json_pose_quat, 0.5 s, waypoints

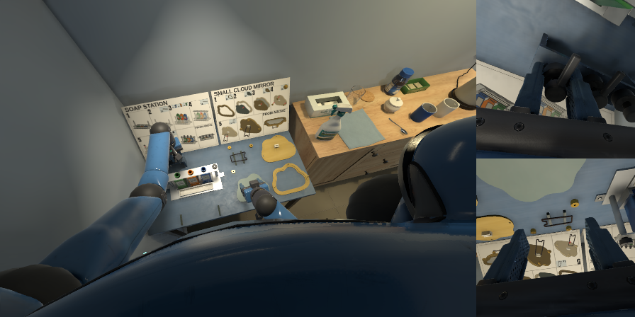R 352 -136 136, 63 3 -78, -5 100 0, 70. L 594 179 95, 0 0 -100, -26 97 0, 31. Base. Camera 92 -15 951, 44 -11 -89, -24 -97 0
{"right": {"position": [0.352, -0.136, 0.136], "rotation": [0.333, -0.026, 0.942, 0.009], "gripper": 0.070}, "left": {"position": [0.594, 0.179, 0.095], "rotation": [0.001, -0.129, 0.992, 0.002], "gripper": 0.031}, "base": [0.000, 0.000, 0.000]}

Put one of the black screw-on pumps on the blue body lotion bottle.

{"right": {"position": [0.351, -0.136, 0.136]}, "left": {"position": [0.586, 0.170, 0.157], "rotation": [0.000, -0.129, 0.992, 0.002], "gripper": 0.020}}
